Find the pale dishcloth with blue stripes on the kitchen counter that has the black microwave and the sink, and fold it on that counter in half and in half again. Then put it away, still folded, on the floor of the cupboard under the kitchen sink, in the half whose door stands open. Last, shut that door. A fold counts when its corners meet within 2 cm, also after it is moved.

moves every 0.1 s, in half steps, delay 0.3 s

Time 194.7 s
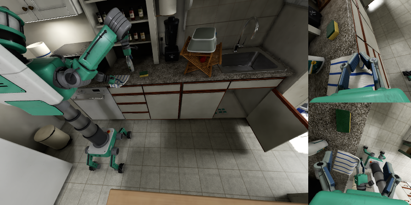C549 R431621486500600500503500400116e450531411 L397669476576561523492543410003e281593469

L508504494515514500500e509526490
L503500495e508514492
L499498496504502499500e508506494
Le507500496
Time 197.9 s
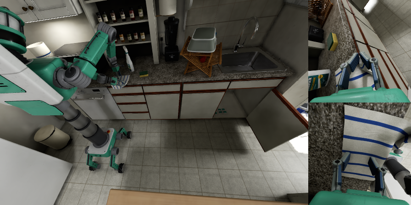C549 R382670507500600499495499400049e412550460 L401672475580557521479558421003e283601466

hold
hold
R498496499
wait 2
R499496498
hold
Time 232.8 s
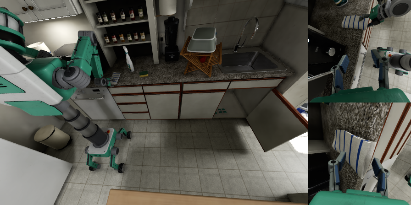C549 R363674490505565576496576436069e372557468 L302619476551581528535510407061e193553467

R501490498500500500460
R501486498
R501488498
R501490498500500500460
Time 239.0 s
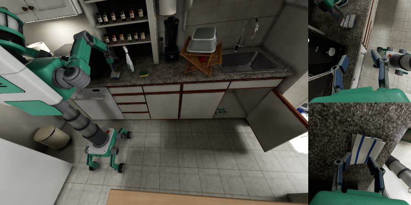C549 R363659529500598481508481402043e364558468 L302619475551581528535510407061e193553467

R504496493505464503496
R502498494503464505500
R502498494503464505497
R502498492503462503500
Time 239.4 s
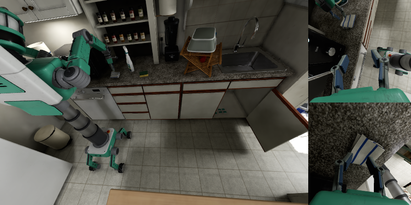C549 R363659528503599485536485408038e364555467 L302619476551581528535510407061e193553467

R502498492505462503500
R502498492505462503500
R502498492503464503496
R504498493503464503500
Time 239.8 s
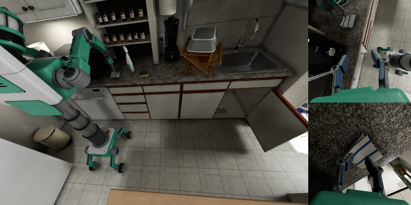C549 R363659528504599488560488421031e366552466 L302619476551581528535510407061e193552467

R502500492505464505500
R502500492505462505500
R502498492503462503496
R502498492503464503500
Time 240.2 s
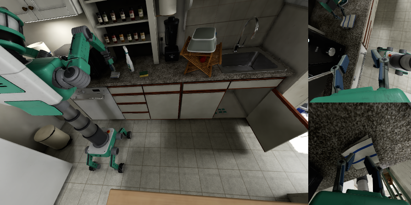C549 R363659527504600492579492440027e368550466 L302619475551581528535510407061e193552467

R500498494505464503497
R500498492505464503500
R502498492503464503500
R502500494503470505500
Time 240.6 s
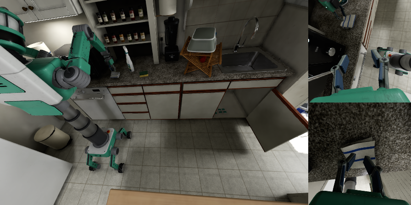C549 R363660526503600496593496463024e371547465 L302619475551581528535510407061e193553467

R503498495503478503500
R502498494501488502500
hold
R501496498500500500500
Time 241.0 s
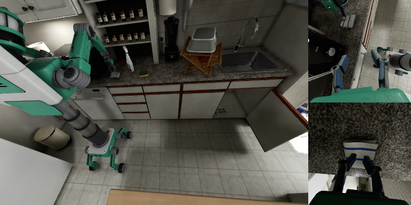C549 R363660525501600499599499488020e375546465 L302619475551581528535510407061e193553467

hold
hold
hold
R502498499
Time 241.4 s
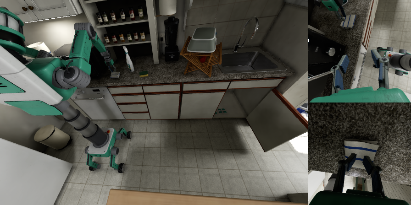C549 R363660524500600500600500493020e376545465 L302619475551581528535510407061e193553467

hold
R502498499
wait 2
R504514499500500500496
R506530500500500500495
R506534500
R504526499
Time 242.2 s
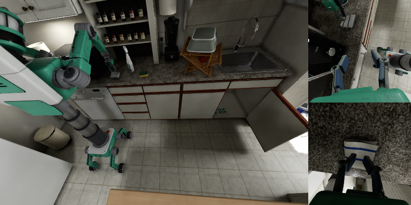C549 R363660525500600500600500493020e376546465 L302619475551581528535510407061e193553467

R501522498
R501518498
R501510496
hold
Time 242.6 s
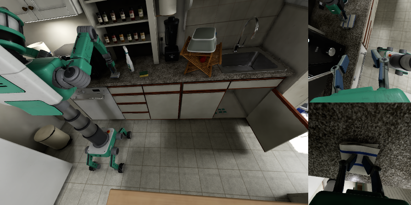C549 R364667525500600500600500493016e376551467 L302619476551581528535510407061e193553467

R502498492500508500500
R504500486500516500500
R506500479500526500500
R507500475500534500500
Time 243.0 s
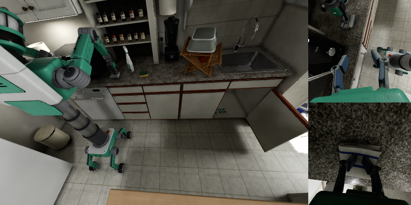C549 R364669525500600500600500493015e376553467 L302619475551581528535510407061e193552467

R505498472500536500500
R505498472500536500500
R507500473500538500500
R507500473498538499500
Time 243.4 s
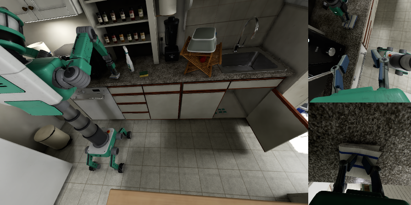C549 R365669522500600500597500476015e374550466 L302619475551581528535510407061e193553467

R507498473498536499500
R507498473500536500500
R505500474500536500500
R505500474500536500500
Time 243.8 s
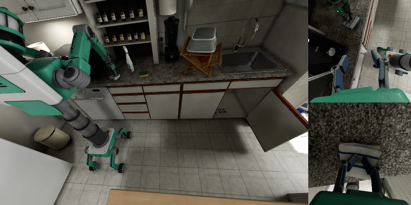C549 R366669518500600500589500454015e371547465 L302619475551581528535510407061e193553467

R507498475500536500500
R507498473499536502500
R505500472499536502500
R507500473500536500500
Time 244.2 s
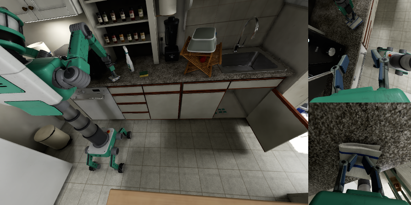C549 R366669512501600500572500430015e368545464 L302619475551581528535510407061e193553467

R507498475500536500500
R507498475500536500500
R505500472498536499500
R505500474498536499500
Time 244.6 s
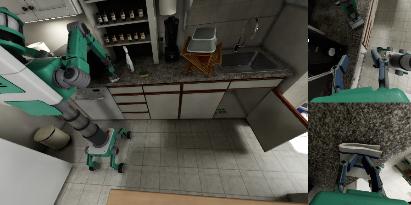C549 R367669507500600500551500414015e366542462 L302619475551581528535510407061e193553467

R505498474500536500500
R507498475500536500500
R507500473500536500500
R507500475500536500500
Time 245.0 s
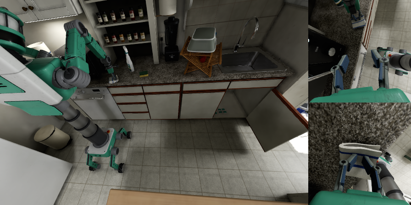C549 R368669502500600500526500404015e364541461 L302619475551581528535510407061e193553467

R506500479500530500500
R505498483499522502500
R503498490499512502500
hold
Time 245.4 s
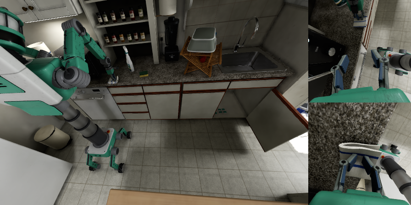C549 R369669498501600500500500400015e362539460 L302619475551581528535510407061e193553467

hold
hold
R502500492
R501500488
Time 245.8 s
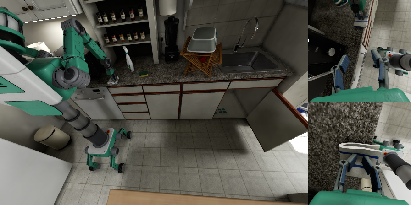C549 R370669496500600500490500401015e362538459 L302619475551581528535510407061e193553467

R499498487
R501498490
R500500492
R502498494
R501486496
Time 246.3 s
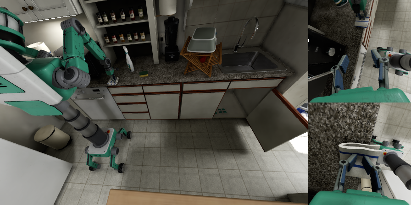C549 R369669494500600500490500401015e362538459 L302619475551581528535510407061e193553467

R501470496
R502456492502500499500
R503452488506500500503
R504466478519498499500
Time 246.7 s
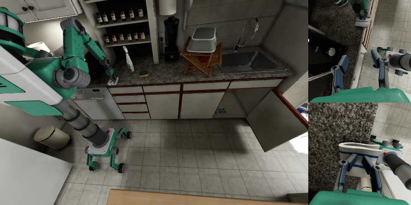C549 R369668493500600500490500401016e362537459 L302619476551581528535510407061e193553467

R504482470532496498506
R506490462536496497500
R506494460538496497505
R505500464538498497500e568504509
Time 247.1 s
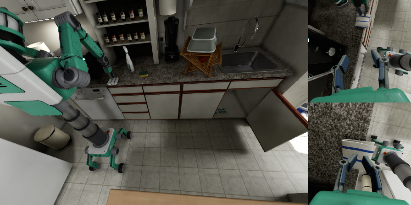C549 R369660491501600506490506401015e363528453 L302619475551581528535510407061e193553467

R504504468538498497509
R502506478538498497500
R500510484540500498510
R501514488540500498500
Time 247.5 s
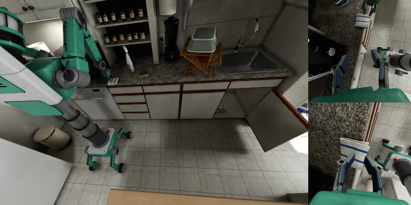C549 R370660483503594533493533406026e377525453 L302619475551581528535510407061e193553467

R501516488540500498510
R501516490540500498500e484590545
R501518490540500498510
R498516491540500496500
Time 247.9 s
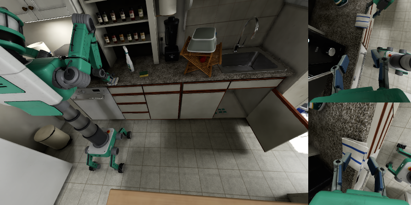C549 R370662480504584555494555416046e384536460 L302619475551581528535510407061e193553467

R500516492538500496506
R501518496538500497500
R502520501540500498500
R503520513538500497500
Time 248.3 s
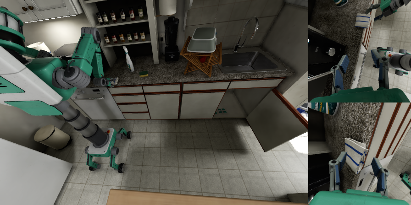C549 R370666478505565576495576435066e380556468 L302619475551581528535510407061e193553467

R503518521532500498500
R503510528519500499500
R503504530508500500503e496500501
R503498528
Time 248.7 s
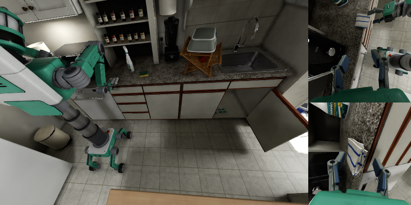C549 R370671478506539592498592461072e376578472 L302619475551581528535510407061e193552467

R501498519
R502496509
R501498502
hold
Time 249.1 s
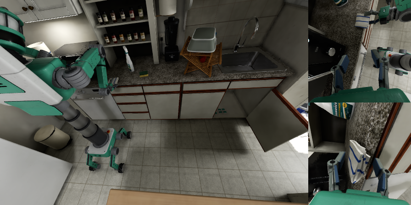C549 R370673485506531595498595469075e375582472 L302619475551581528535510407061e193553467

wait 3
R501496498500500500480
R501496498500500500464
R502496499
R502496501500500500460
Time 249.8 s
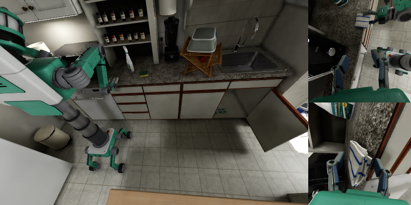C549 R371673486506531595498595469075e375581472 L302619475551581528535510407061e193553467

R502494501500500500472
R500494500
hold
hold
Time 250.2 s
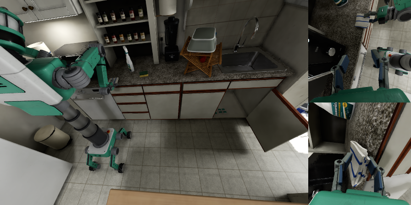C549 R371673486506531595498595469033e376580472 L302619475551581528535510407061e193553467

R502498499500500500490
R502498499500500500490
R501498498500500500492
R501498498500500500492
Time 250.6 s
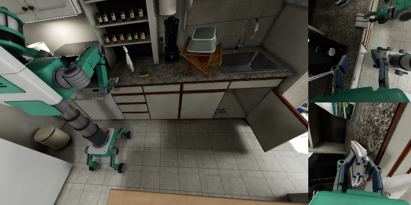C549 R371672487506531595498595469025e376580472 L302619475551581528535510407061e193553467

R501498498500500500492
hold
R501498498500500500494
R501498496502500501494
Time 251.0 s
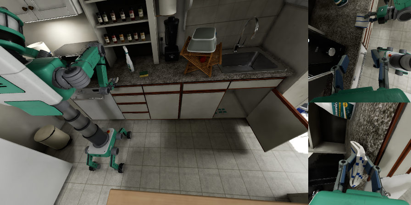C549 R371672487506531595498595469015e376580472 L302619475551581528535510407061e193553467

R503498497502500501494
R502498499
R501498498500500500494
R501498498500500500494
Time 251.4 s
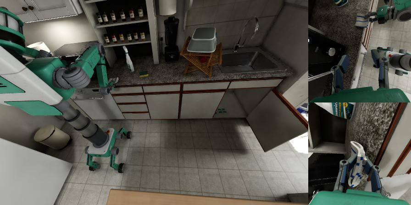C549 R371672487506531595498595469011e376580472 L302619475551581528535510407061e193553467

R501498498500500500494
hold
R502496499
R502488499498500499500
R502476501494500500500
R500464500489500501500
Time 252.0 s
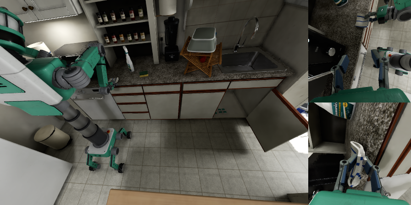C549 R371672487506532595498595469010e376580472 L302619475551581528535510407061e193553467

R502454501487500501500
R502450499485500500500
R504452499484502500500e505412483
R505458497481502501500
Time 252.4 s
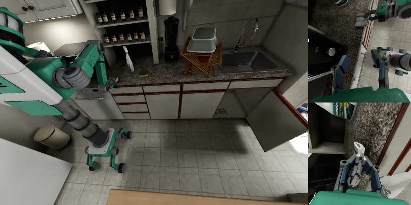C549 R371668487506536593498593464010e377572471 L302619476551581528535510407061e193553467

R506462493477500502500
R508466492472500503500
R511470490468500502500
R511472488467500502500
